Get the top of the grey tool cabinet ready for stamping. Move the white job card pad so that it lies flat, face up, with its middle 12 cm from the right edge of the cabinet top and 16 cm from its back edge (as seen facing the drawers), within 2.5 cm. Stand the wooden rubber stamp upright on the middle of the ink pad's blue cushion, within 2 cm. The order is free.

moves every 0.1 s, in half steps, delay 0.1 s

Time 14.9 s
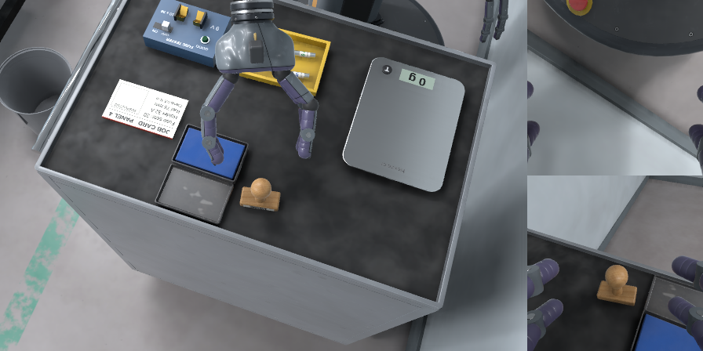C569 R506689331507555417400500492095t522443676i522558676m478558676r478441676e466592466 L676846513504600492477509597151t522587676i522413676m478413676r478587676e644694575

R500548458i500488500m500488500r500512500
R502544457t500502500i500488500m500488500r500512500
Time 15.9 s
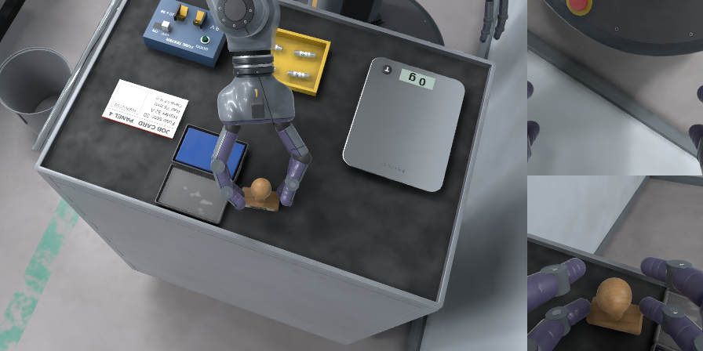C569 R506701320507555417400500492048t522463676i522530675m478530675r478469675e464604454 L676846513504600492477509597151t522587676i522413676m478413676r478587676e644694575

Rt500511498i500489497m500489497r500511497
Rt500503501i500500502m500500502r500501502
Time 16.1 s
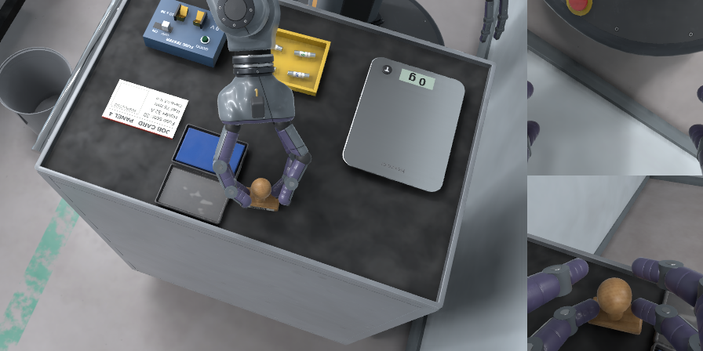C569 R506701320507555417400500492041t522466675i522526674m478527674r478473675e464604454 L676846513504600492477509597151t522587676i522413676m478413676r478587676e644694575

Rt500503501
Rt500502501i500500502m500500502r500501502
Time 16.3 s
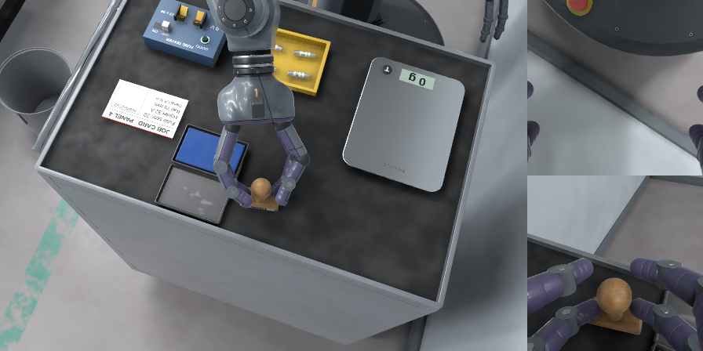C569 R506701320507555417400500492036t522470676i522525675m478525675r478475676e464604454 L676846513504600492477509597151t522587676i522413676m478413676r478587676e644694575

Rt500504501i500497501m500497501r500504501
Rt500505500i500496500m500496500r500505500
Rt500505500i500496500m500496500r500505500
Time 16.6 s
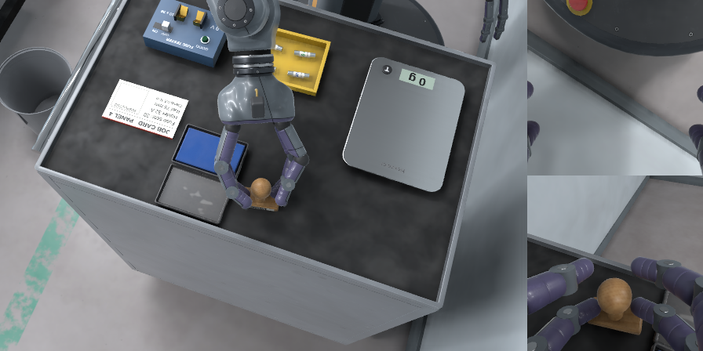C569 R506701320507555417400500492032t522472676i522524676m478524676r478477676e464604454 L676846513504600492477509597151t522587676i522413676m478413676r478587676e644694575

Rt500505500i500495500m500495500r500506500
Rt500505500r500505500
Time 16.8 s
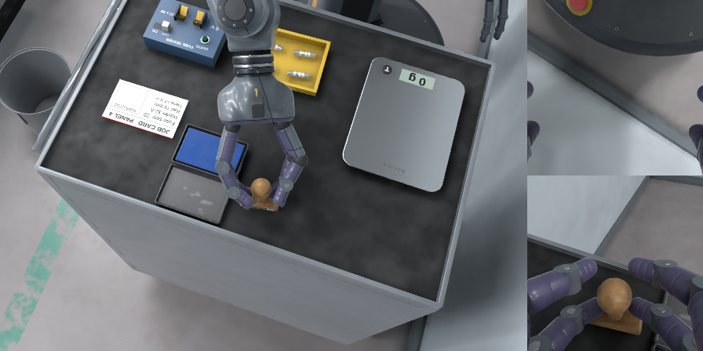C569 R506701320507555417400500492027t522475676i522521676m478521676r478480676e464604454 L676846513504600492477509597151t522587676i522413676m478413676r478587676e644694575

Rt500505500i500496500m500496500r500505500
Rt500505500i500495500m500495500r500506500
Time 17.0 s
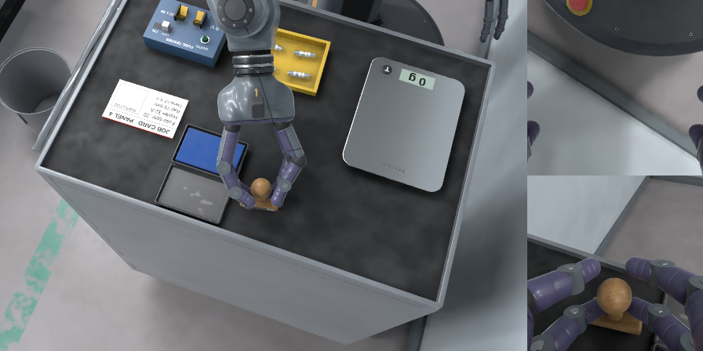C569 R506701320507555417400500492021t522478676i522519676m478519676r478483676e464604454 L676846513504600492477509597151t522587676i522413676m478413676r478587676e644694575

Rt500505500i500495500m500495500r500506500
Rt500505500i500495500m500500499r500500499
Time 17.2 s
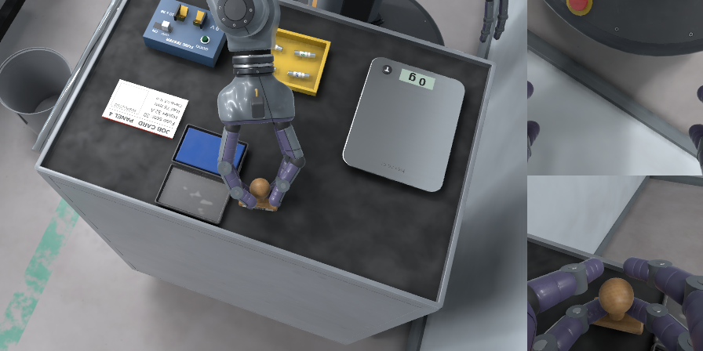C569 R506701320507555417400500492014t522482676i522516676m478517676r478485677e464604454 L676846513504600492477509597151t522587676i522413676m478413676r478587676e644694575

Rt500505500i500495500m500500499r500500499
Rt500505500i500495500
